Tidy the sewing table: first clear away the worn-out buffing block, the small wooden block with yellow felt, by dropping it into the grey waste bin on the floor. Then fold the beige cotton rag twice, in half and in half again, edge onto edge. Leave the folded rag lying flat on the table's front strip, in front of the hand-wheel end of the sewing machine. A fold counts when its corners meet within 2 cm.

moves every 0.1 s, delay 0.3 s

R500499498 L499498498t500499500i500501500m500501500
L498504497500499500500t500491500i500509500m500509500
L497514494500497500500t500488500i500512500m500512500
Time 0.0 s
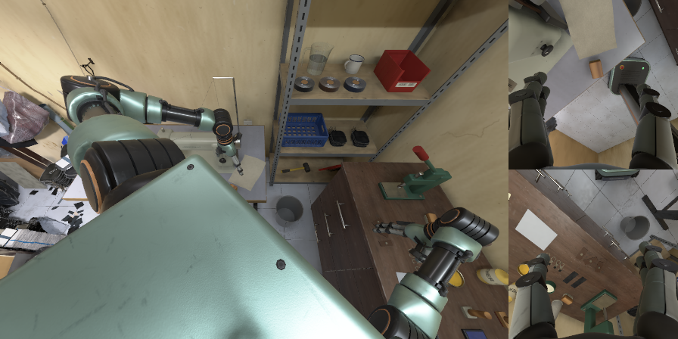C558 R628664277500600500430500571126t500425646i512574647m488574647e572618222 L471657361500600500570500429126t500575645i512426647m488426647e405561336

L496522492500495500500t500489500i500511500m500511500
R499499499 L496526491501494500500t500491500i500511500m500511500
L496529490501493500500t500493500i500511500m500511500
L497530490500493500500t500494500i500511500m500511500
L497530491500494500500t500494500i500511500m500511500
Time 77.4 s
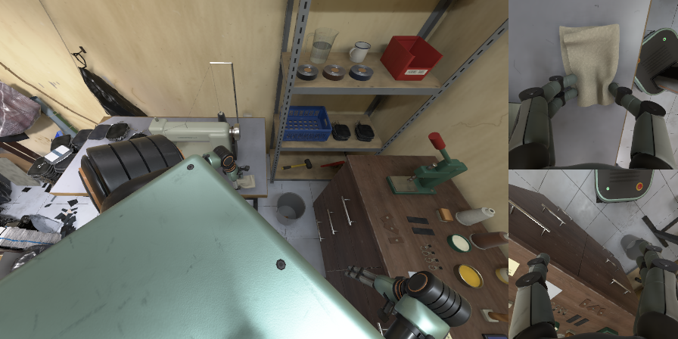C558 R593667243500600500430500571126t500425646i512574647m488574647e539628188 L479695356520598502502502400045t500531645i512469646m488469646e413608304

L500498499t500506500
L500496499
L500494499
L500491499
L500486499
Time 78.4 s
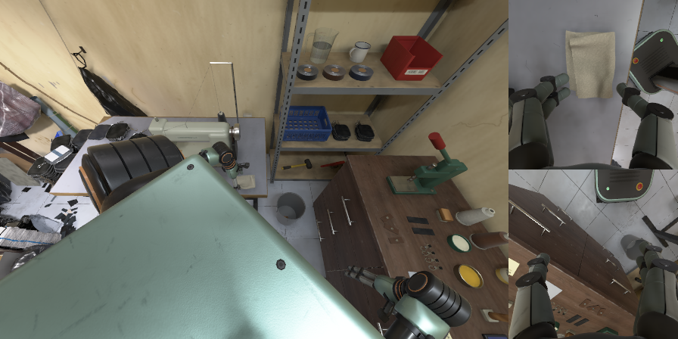C558 R593667243500600500430500571126t500425646i512574647m488574647e539628188 L479686356520598502502502400069t500544645i512457646m488457646e408601309

hold
L496503501504500506500
L492507503509499512500
L492508503511498514500
L492508503510499513500
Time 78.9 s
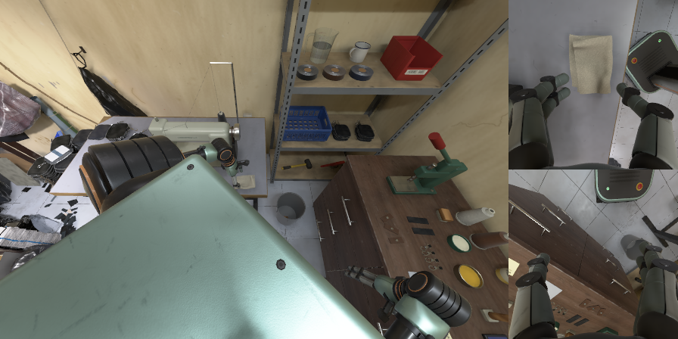C558 R593667242500600500430500571126t500425646i512574647m488574647e539628188 L478685356517598504502504400069t500544645i512457646m488457646e408602308

L495507503505499508500
L498507504
L499506505
L500504504
L501502503
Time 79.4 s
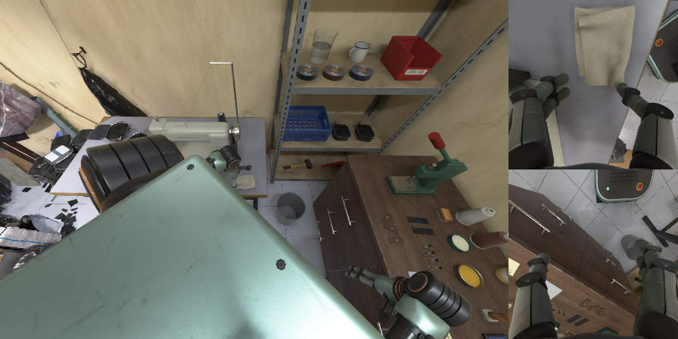C557 R593667243500600500430500571126t500425646i512574647m488574647e538628189 L474689359499599517503517401069t500544645i512457646m488457646e415611301

L501502503
L501502503
L502502503
L501503502
L500503500
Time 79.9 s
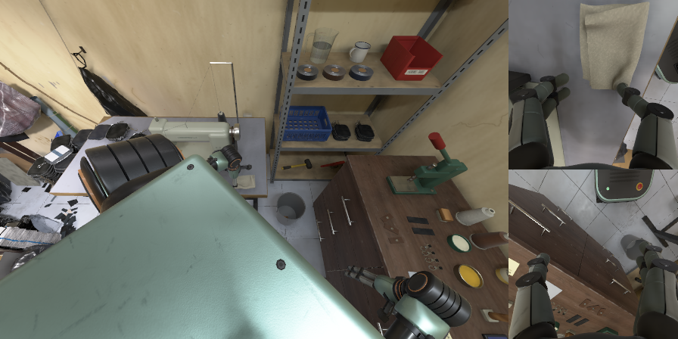C558 R593667243500600500430500571126t500425646i512574647m488574647e539628189 L475691362499599517503517401069t500544645i512457646m488457646e418613301

L500501499
hold
L499500499501500500500
Lt500501500
hold
L500499499
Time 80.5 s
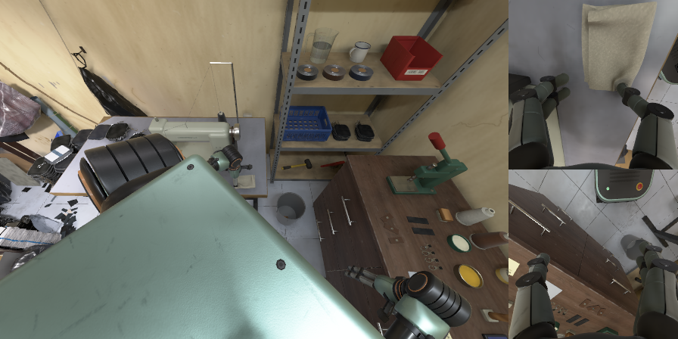C557 R593667243500600500430500571126t500425646i512574647m488574647e539628189 L475693363499599517503517401070t500544645i512457646m488457646e419614301

L500492499
L500485499
L499481499
L499481499
L500482499
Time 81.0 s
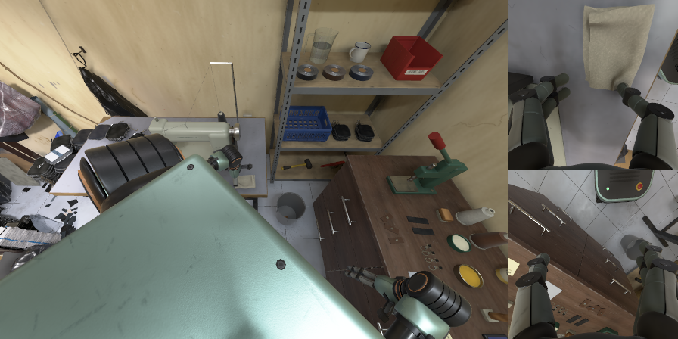C558 R593667242500600500430500571126t500425646i512574647m488574647e538628188 L475690363499598517503517402070t500544645i512457646m488457646e417612302

L500485499
L499491499
hold
L500499499
hold
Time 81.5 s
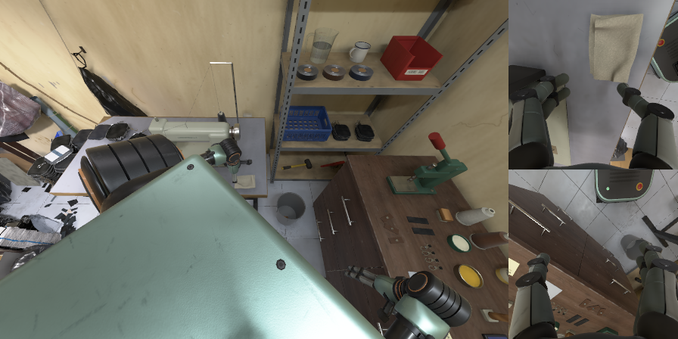C558 R593667243500600500430500571126t500425646i512574647m488574647e539628188 L475682363499598517503517402070t500544645i512457646m488457646e413607306

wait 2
L503490493
L506481487
L509473482
L511469479
L511469479
L510472481
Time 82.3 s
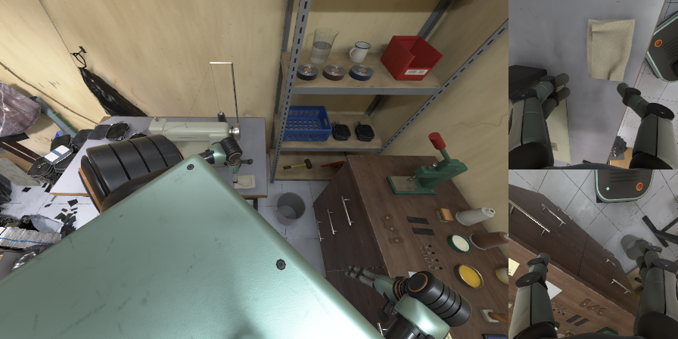C558 R593667242500600500430500571126t500425646i512574647m488574647e539628188 L477677359499598517503517402070t500544645i512457646m488457646e411605307

L508478485
L506484489
L503491494
hold
hold
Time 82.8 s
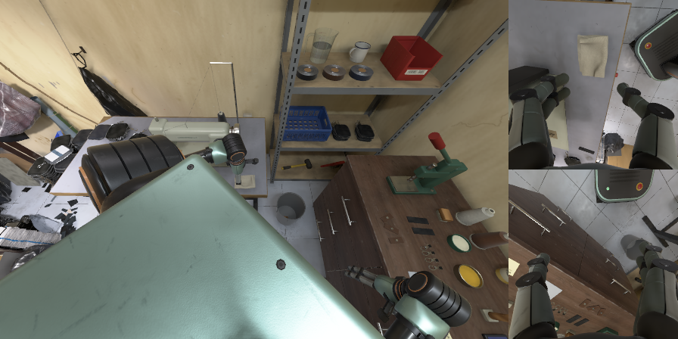C558 R593667243500600500430500571126t500425646i512574647m488574647e539628189 L483662350499598518503518402070t500544645i512457646m488457646e410604308

hold
hold
hold
hold
hold
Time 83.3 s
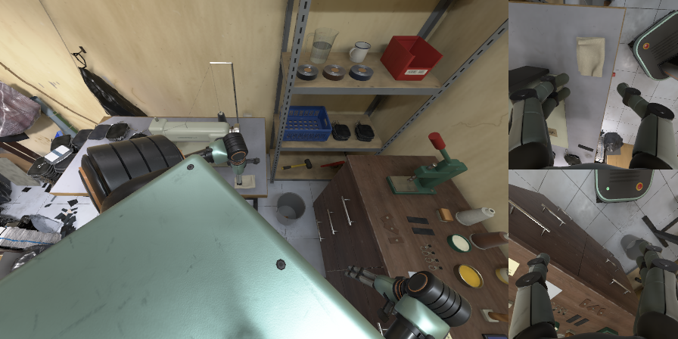C558 R593667243500600500430500571126t500425646i512574647m488574647e539628188 L483661349499598517503517402070t500544645i512457646m488457646e410604308

hold
hold
hold
hold
hold
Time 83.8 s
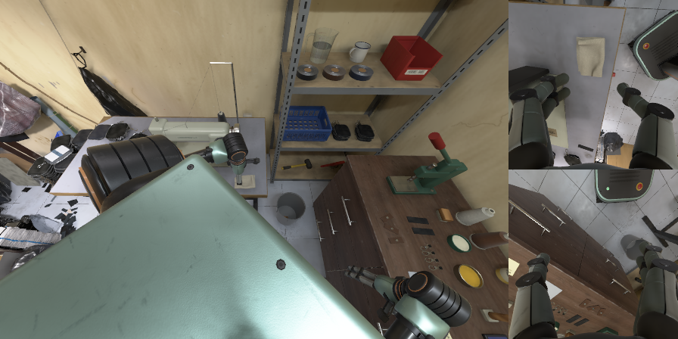C558 R593667243500600500430500571126t500425646i512574647m488574647e539628188 L483661349499598517503517402070t500544645i512457646m488457646e410604308

done
